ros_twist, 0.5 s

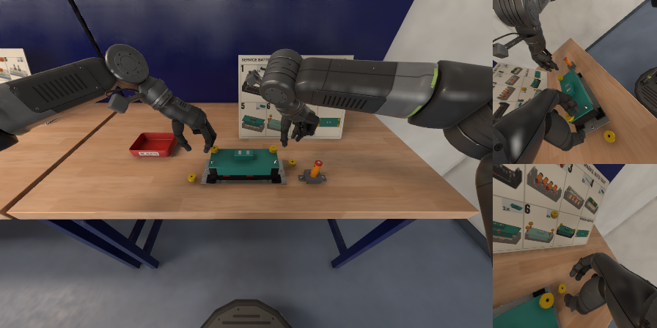R 567 -133 112, 0 1 -100, 64 -77 0, 34, tips 15 22 124, 24 71 125, 6 71 125, -10 40 66, -21 39 59. L 527 141 114, 0 1 -100, -3 100 1, 35, tips 15 -22 124, 23 -72 126, 6 -72 125, -10 -40 66, -21 -40 59. Base. Head 0 36. Camera 165 1 412, 70 0 -71, 0 -100 0

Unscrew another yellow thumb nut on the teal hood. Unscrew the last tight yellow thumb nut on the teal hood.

right_twist: {linear: {x: -0.008, y: 0.083, z: -0.012}, angular: {x: 0.00, y: 0.00, z: -1.16}}
right_gripper: {position: 0.034}
right_thumb: {thumb_x: 0.000, thumb_y: 0.000, thumb_z: 0.000}
right_index: {index_x: 0.000, index_y: 0.000, index_z: 0.000}
right_middle: {middle_x: 0.000, middle_y: 0.000, middle_z: 0.000}
right_ring: {ring_x: 0.000, ring_y: 0.000, ring_z: 0.000}
right_little: {little_x: 0.000, little_y: 0.000, little_z: 0.000}
left_twist: {linear: {x: 0.062, y: -0.072, z: -0.015}, angular: {x: 0.00, y: 0.00, z: -1.15}}
left_gripper: {position: 0.035}
left_thumb: {thumb_x: 0.000, thumb_y: 0.000, thumb_z: 0.000}
left_index: {index_x: 0.000, index_y: 0.000, index_z: 0.000}
left_middle: {middle_x: 0.000, middle_y: 0.000, middle_z: 0.000}
left_ring: {ring_x: 0.000, ring_y: 0.000, ring_z: 0.000}
left_little: {little_x: 0.000, little_y: 0.002, little_z: 0.002}
cmd_vel: {linear: {x: 0.000, y: 0.000}, angular: {z: 0.000}}
head: {pan: 0.00, tilt: 0.00}
